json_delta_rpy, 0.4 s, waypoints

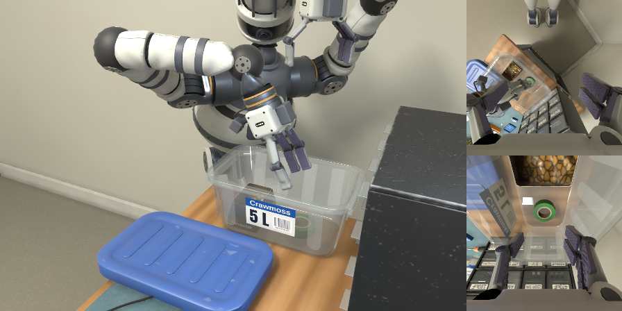R 468 -97 133, 33 32 -89, -71 71 0, 74. L 343 11 313, 0 0 -100, 0 100 0, 120. Camera 1098 -434 511, -85 29 -44, 32 95 0

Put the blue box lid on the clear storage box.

{"right": {"position": {"x": -16.7, "y": -59.1, "z": 58.5}, "rotation": {"roll": 8.7, "pitch": 3.3, "yaw": -3.1}}, "left": {"position": {"x": 0.2, "y": -0.1, "z": -0.1}}}
